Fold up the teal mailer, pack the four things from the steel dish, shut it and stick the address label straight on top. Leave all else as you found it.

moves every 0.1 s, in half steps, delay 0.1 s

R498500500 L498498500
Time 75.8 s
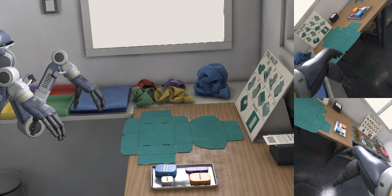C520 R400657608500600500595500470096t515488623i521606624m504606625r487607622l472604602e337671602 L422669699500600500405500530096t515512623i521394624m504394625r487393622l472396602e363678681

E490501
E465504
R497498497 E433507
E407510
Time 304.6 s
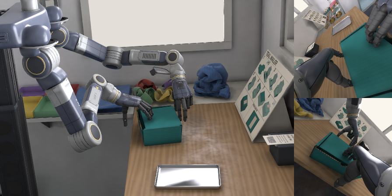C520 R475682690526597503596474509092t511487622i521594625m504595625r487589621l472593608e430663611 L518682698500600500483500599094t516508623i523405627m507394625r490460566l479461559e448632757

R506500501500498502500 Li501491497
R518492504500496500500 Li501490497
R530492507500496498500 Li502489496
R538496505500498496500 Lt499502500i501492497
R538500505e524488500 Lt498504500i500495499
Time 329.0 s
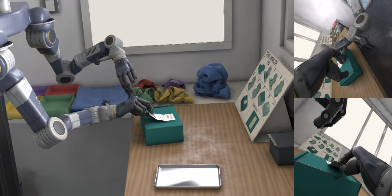C520 R487674686586551503551414492000t515540623i523549625m506553625r490543556l478542551e400659615 L466660720538592487499515599031t515476624i523430625m506430625r490460566l479461560e386651774

hold
hold
L538496484503494504500
Rt502510496i498492497 L577496471505486507500
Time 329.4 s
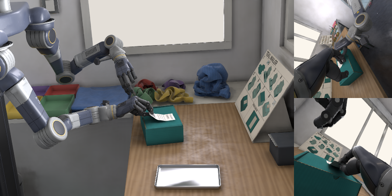C520 R487674687586551503551414492000t515540623i523549625m506553625r490543556l478542551e400659614 L466660720537592487499515599031t515476624i523430625m506430625r490460566l479461560e386651774

L590498467507484507500
L590500465507486507500e591458497
L582506454505490505500e587460486
L572510441503496504500e583470472
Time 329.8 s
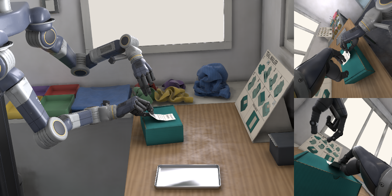C520 R488674686586551503551414492000t515539623i523548625m506553625r490543556l478542551e400659614 L487660713532595495487509599031t515476624i523430625m506430625r490460566l479461560e405643774

Re506498499 L563514430503500504500e577476461
L556518425503504504500e572478453
L552524422501506504500e565478448
L544528427500504502500
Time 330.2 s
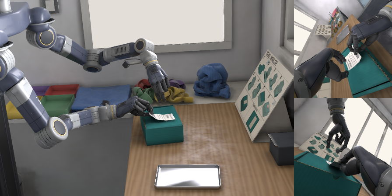C520 R487674686586551504551414492000t515539623i523548625m506553625r490543556l478542551e400659614 L501665697527596496488507599031t515476624i523430625m506430625r490460566l479461560e423637766

L529540451500502500500
L513550478
L503546493
L500532498
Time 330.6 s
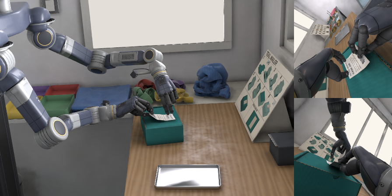C520 R487674686586551503551414492000t515539623i523548625m506553625r490543556l478542551e400659614 L507674689526596496490507599031t515476624i523430625m506430625r490460566l479461560e430637758

L498516498
hold
hold
hold
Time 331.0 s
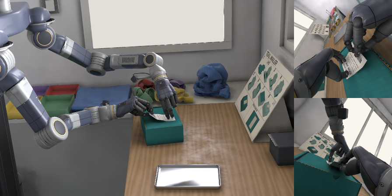C520 R487674686586551503551414492000t515539623i523548625m506553625r490543556l478542551e400659614 L507677688527596496490507599031t515476624i523430625m506430625r490460566l479461560e429639756

hold
hold
L496498499
hold
hold
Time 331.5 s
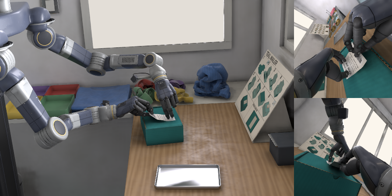C520 R487674686586551503551414492000t515539623i523548625m506553625r490543556l478542551e400659614 L507677688527596496490507599031t515476624i523430625m506430625r490460566l479461560e429639757

hold
L500502500
Ri499494497 L500508500502502500500
L498510500
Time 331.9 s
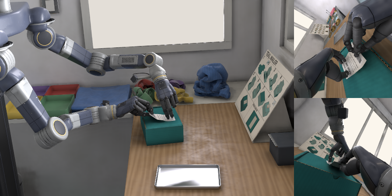C520 R487674686586551503551414492000t515539623i523548625m506553625r490543556l478542551e400659614 L507677689527596496490507599031t515476624i523430625m506430625r490460566l479461560e429639756

L498512500
Rt502512496i498496498
hold
Lt501500501
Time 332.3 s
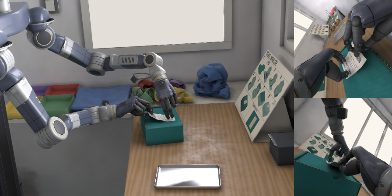C520 R487674686586551503551414492000t515538623i524547624m506552625r490543556l478542551e400659614 L507678689527596496490507599031t515476624i523430625m506430625r490460566l479461560e429639756

Li501500500
hold
Lt501501501
hold
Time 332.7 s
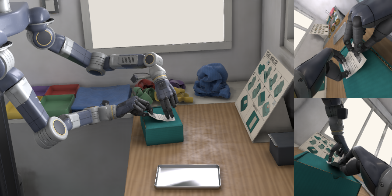C520 R487674686586551504551414492000t514538623i523547625m506552625r490543556l478542551e400659614 L507678689527596497490506599031t515476624i524430625m506430625r490460566l479461560e429638756

L498504500
L496496499
L481494497t501502500i500501501
L467494497
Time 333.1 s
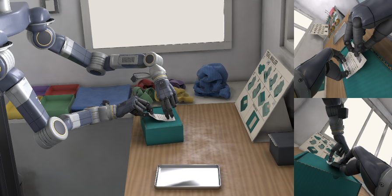C520 R487674686586551504551414492000t514538623i523547625m506552625r490543556l478542551e400659614 L507677689526596497490506599031t515476625i524430625m506430625r490460566l479461560e429638756

L473502498t500500499e487506510
L488510498i500500499
L496514499
L496516499
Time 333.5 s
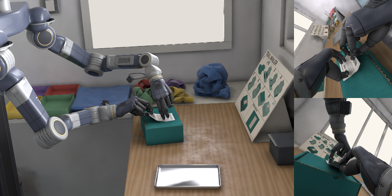C520 R487674686586551503551414492000t514538624i523547624m506551625r490543556l478542551e400659614 L502677688527596496490507599031t516477624i524431626m506430625r490460566l479461560e426640758

Li500499500
hold
Lt500500501i500499501
Li500498501
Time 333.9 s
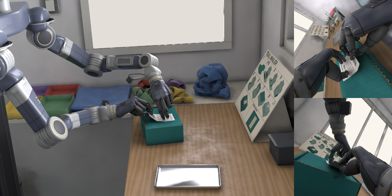C520 R487674686586551503551414492000t514538624i523547624m506551625r490543556l478542551e400659614 L502678688527596496490507599031t515476624i523431625m506430625r490460566l479461560e426640758

Lt501495499i501500500m500502499r500500499l500500499
Lt501491498i500503499m500504498r500500497l500500497
Lt501494499i501502500m500502499
R502496500499500508500t503514495m500499499 Lt501498500r500500497l501500497
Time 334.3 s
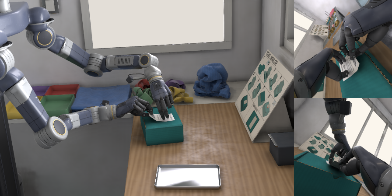C520 R487674686586551503551414492000t514538624i523547624m506551625r490543556l478542551e400659614 L502678688527596496490507599026t515473624i523431624m506432624r490460565l479461558e426640758

R504492499498500516500 Lt500502501i501500501m500499501r500500497
R504490501497500519500 Lt500503501m500499501r500499498l500499498
R502492502499500518500 L496512503502500502500t500504501m500499501l500499500
R500494500500498512500 Lm500499500r500499501l500500501
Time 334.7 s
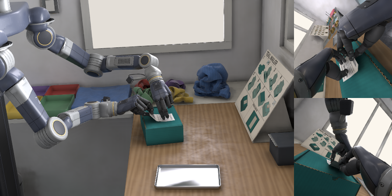C520 R488674686581558503558419493000t514538624i523547625m506551624r490543556l478542551e400659614 L502678688527596495490508599023t515470623i523432625m506432625r490460561l479461556e426641758

Li501499501
R498498500 Lr500500502l500501502
Lt500504500
Rt502510497i500497499 Lm500499500r500501502
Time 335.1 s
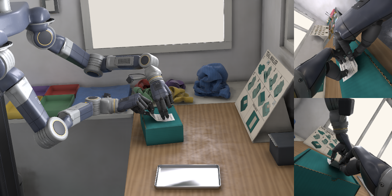C520 R488673687577564503564424493000t514538624i523547625m506551624r490543556l478542551e401659614 L502678688527596495490508599025t515472624i523432625m506431625r490459562l479460557e426641758

Rt501504499i500499500m500499500
Rt500499500i500501500m500501500
Rt500498500i500502501m500502500 Ll500500501
Rt500497500i500503501m500504500
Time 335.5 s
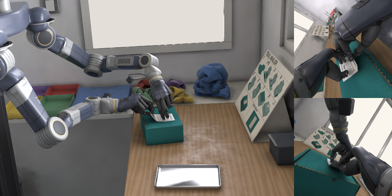C520 R488673687577564503564423493000t514537624i523548625m506551625r490543556l478542551e401659614 L502678688527596495490508599028t515474624i523432625m506430625r491460564l479461558e426641758

Rt501497499i501506501m500505500
Rt501493499i501515501m500510500r500498504l500498504 L498512500i500499500
Rt502493500i500515502m500508501r500499504l500499503
Rt502494500i500511499m500506501r500498507l501498506
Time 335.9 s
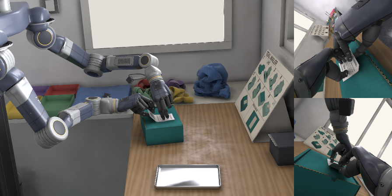C520 R488673687577564503564423493010t513530624i523552626m506558624r490542557l478541552e401659614 L502678688527596495490508599028t515474623i523432625m506430625r491460564l478461558e426641758

Rt503496500r500500504l500500503 L498512500t501501501
Rt503498500r500500503l500500503 Lt501499501m500501500l501500499
Rt503500500r500500502l500500502 Li501500500r499499499
Rr500500502 Lr499499498l500499498
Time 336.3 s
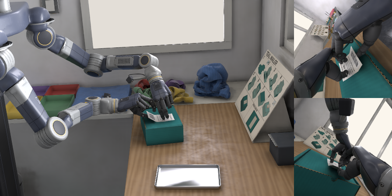C520 R488673687577564503564423494025t514523624i523563625m506563625r490541563l478540557e401659614 L502678688527596496490507599027t514473624i523432625m506430625r491460564l479461558e426640758

Rt502502500 Lt501501500
Rr500500501l501500501
Rt502503500r500499501 Lt501502500l501501500
Rl501499501 Lr500500501l501501501
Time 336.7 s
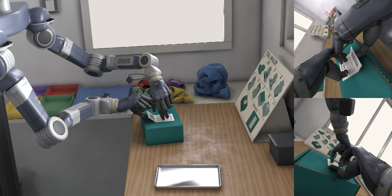C520 R488673687577564503564423494024t516524624i523563625m506563625r490541565l478540559e401659614 L502678688527596496490507599027t514473624i524431625m506431625r490459562l478460556e426640758

Li500499500m500499500
R492498497t501502500
R485498496498500502500t500502500 Lr500500501l500500501
R483496496499500504500 Lt501500501i500500501m500501500
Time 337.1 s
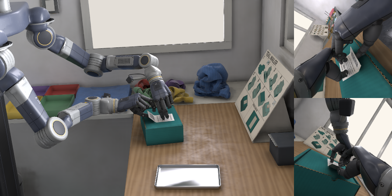C520 R488673687577564503564423494023t516525624i523563625m506563625r490540566l479539560e400659614 L502678688527596496490507599027t514473623i524431625m506431625r490459563l479461557e426640758

R481492497501500506500 Lt501498500i500502500m500502499r500500499l500500499
R481490497501500506500t498503499 Lt501498500m500502500r500500497l501500498
R483488496499500504500 Lt500501501i500501500
R485488496499500504500 Lt500503501l500499498
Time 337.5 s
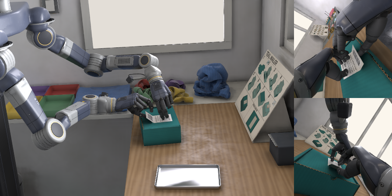C520 R485673686574567503567426494023t516525625i523563625m506564625r490540566l479539560e398660613 L502678688526596496490507599023t515470623i524432625m506432624r490459563l479461557e426640758

R486486498501500504500 Li500499500m500499500l500499499
R479478497501500506500t498503499 Lt499505501r500500501l500500501
R475470493499500508500t498504499
R472464476497492508500e482506472 Lm500499500r500500502
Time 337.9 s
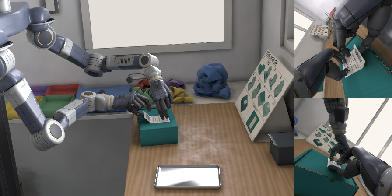C520 R482671686572569502569428494024t516524625i523563625m506564625r490540566l479539560e397660612 L502678688526596496490507599022t517468623i524432625m506432625r490459561l479460556e426640758

R471460456497484508500t499506499e457514452 Lt499506502i500499501l500500501
R475460435495478509500t498507498e413528454
R479462422495472507500t499505499e377536475 Lt500505501i500498501m500499500r500500502l500500502
R483468422495472505500t500501500e378530497
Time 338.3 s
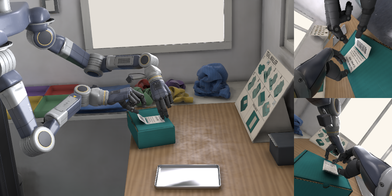C520 R477664677567574507574433504020t514528624i523563625m506564625r490540566l479539560e386664605 L502678688527596495490507599026t514472623i524431625m506431625r490459563l478460557e426640758

R503508522502508498500t501501501e539490503 L500500500500500500500t501506501i500498500r500500502
R512522555e591478499 Lt502507501r500500502l501500501
Re559484506
Lt500502500
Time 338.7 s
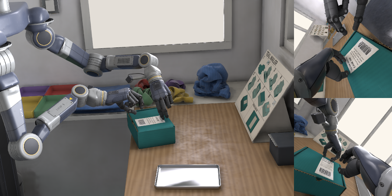C520 R476664675565575509575434507019t515530625i523563625m506564625r490540566l479539560e382665604 L502677688527596496490507599031t515476624i524430625m506430625r490460565l478460559e426640758

Lt500503501
R494494489498496500500
R491484467496486503500 Lt500503501
R488472445496478503500
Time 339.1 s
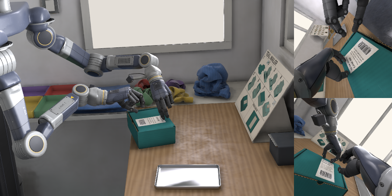C520 R476663675566575509574434507018t515530625i523563625m506564625r490540566l479539560e383665603 L502677688527596496490507599031t515476624i524430625m506430625r490460566l479461559e426640758

R487466435496476503500e470484432
R486472441496478503500e492470418
R491486465e501478447
hold
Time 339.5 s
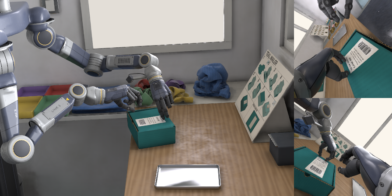C520 R474657664563576517573435520018t515530625i523563625m506564625r490540566l479539560e376662590 L502677688527596496490507599031t515476624i524430625m506430625r490460566l479460559e426640758

L498502502t501502500
hold
hold
L490492497500498500500t501503501
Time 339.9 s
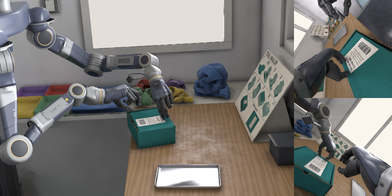C520 R473656662562577518573436522018t515530625i523563625m506564625r490540566l479539560e376661588 L502677688527596496490507599031t515476624i524430625m506430625r490460566l479460559e426640758

L479484493500496500500
L462486487500492500500t501500500
L449496481500488500500t500498499
L445500480500488500500
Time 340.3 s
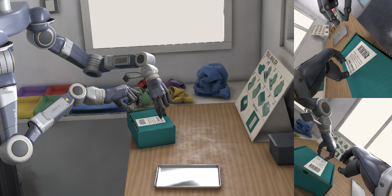C520 R473656662562577518573436522018t515530625i523563625m506564625r490540566l479539560e376661588 L498676687527596497487507599034t515479625i524430625m506430625r490460566l479460559e423642760

L447504481500488500500
R498500498 L466510487
L487516494
L498514498
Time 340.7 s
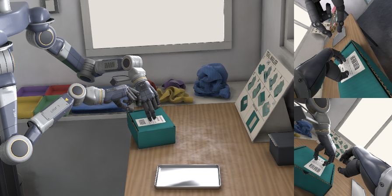C520 R473656662562577518573436522018t515530625i523563625m506564625r490540566l479539560e376661588 L487677683527596499479507597032t516477624i524430625m506430625r490460566l479460559e417647761

L498508498
hold
Lt501499501
L500498502
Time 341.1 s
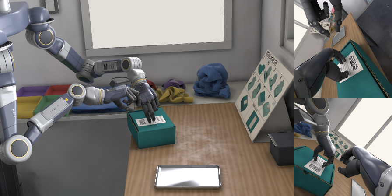C520 R473656662562577518573436522018t515530625i523563625m506564625r490540566l479539560e376661588 L487678683527596499479507597032t514477624i524430625m506430625r490460566l479460559e416648760

L498490502e505492507
L481490497
L464496491
L473506494
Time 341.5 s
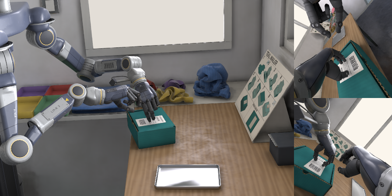C520 R473657661562577518573436522018t515530625i523563625m506564625r490540566l479539560e376661588 L487677683527596499479507597031t515476625i524430625m506430625r490460566l479461559e416647761

L488510498
L496510499
L498508500
Lt501501499
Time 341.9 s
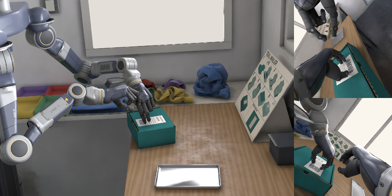C520 R473656662562577518573436522018t515530625i523563625m506564625r490540566l479539560e376661588 L482678682527596499479507597031t514476625i524430625m506430625r490460566l479460559e413649761

L500506500
L500498500t501501500
L498490500
L483490494t501501501
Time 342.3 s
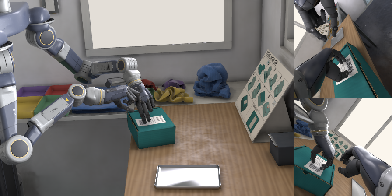C520 R473657661562577518573436522018t515530625i523563625m506564625r490540566l479539560e376661588 L482678682527596499479507598031t515476624i524430625m506430625r490460566l479460559e414649761

L467496493
L473504494
L490508497t500499500
L498510500
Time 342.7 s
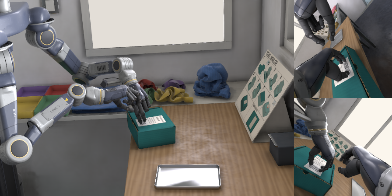C520 R473656662562577518573436522018t515530625i523563625m506564625r490540566l479539560e376661588 L478678681527596499479507598032t515477625i524430625m506430625r490460566l479460559e411651761

L500508502
hold
hold
hold
Rt500492500i500508500m500508500 L500484500t500510500i500491500m500491500
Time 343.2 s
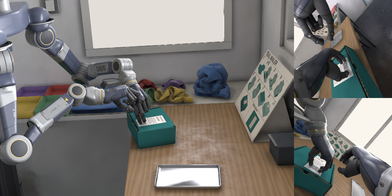C520 R473656662562577518573436522018t515530625i523563625m506564625r490540566l479539560e376661588 L478678681527596499479507598031t515476624i524430625m506430625r490460566l479460559e411651761

Rt500484500i500516500m500516500 L507464503500500502500t501521499i500483500m500483500
Rt500477500i500523500m500523500 L535462517499498506500t500526499i500477500m500476500e538464511
Rt500474500i500525500m500525500 L564472535498496512500t500525499i500475499m500474500
Rt500473498i500523500m500526500 L579480545498494516500t500518499i500481499m500480500
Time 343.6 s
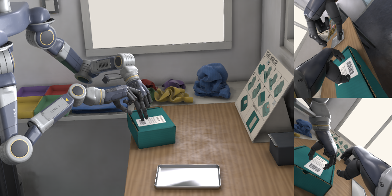C520 R473656661562577518573436522048t515516625i523579626m506579626r490540566l479539560e376661588 L481673683525597500478506597066t515494624i524413626m506413625r490460566l479460559e415647762

Rt500481498i500516500m500519500 L583486547498494516500
Rt500489498i500509498 L581492541498494514500
L576500536500496514500
Ri500503499 L573508532502496514500
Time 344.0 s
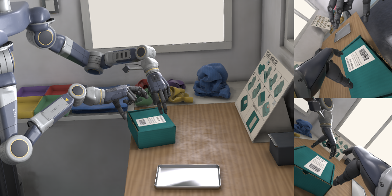C520 R473656662562577518573436522096t515488623i523603625m506606626r490540566l479539560e376661588 L499670692512599499473504596096t515512623i524394624m507394625r490460566l479460559e427637761

L570514526502496512500
L557524520501498510500
L542532514501498508500
L521540507
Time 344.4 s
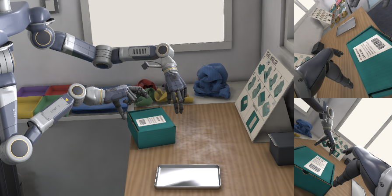C520 R473656662562577518573436522096t515487623i523605625m506606626r490540566l479539560e376661588 L514674698501600500471501596096t515512623i524394624m507394625r490460566l479460559e438629752

R494500503500500502500 L504542501
R486510512496502515500 L496528501
R477522523492504527500
R472526530491504534500
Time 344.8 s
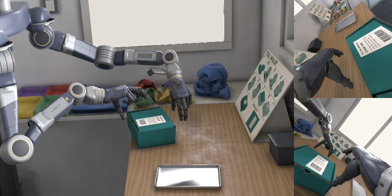C520 R473657662560578518575437522096t515487623i523605624m506606626r490540566l479539560e378661589 L517681699500600500471500596096t515512623i524394624m507394625r490460566l479460559e439629747

R472528530491504536500
R472528530491504536500
R474532530491504534500
R479540525492504527500e544488522
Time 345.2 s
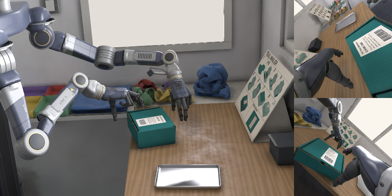C520 R466664668538592510589460523096t515487623i523605624m506606626r490540566l479539560e390659594 L517682699500600500471500596096t515512623i524394624m507394625r490460566l479460559e439629747

R484548518495504519500e520496515
R493550509497502508500e497504508
R499546504
R500528500
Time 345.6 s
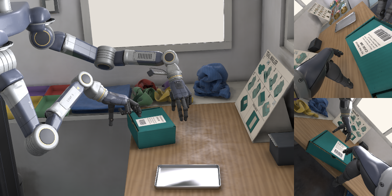C520 R462675673521598504595479522096t515487623i523605624m506606626r490540566l479539560e395658598 L517682699500600500470500596096t515512623i524394624m507394625r490460566l479461559e439629747

R500508500500500500500
hold
R498498498
hold
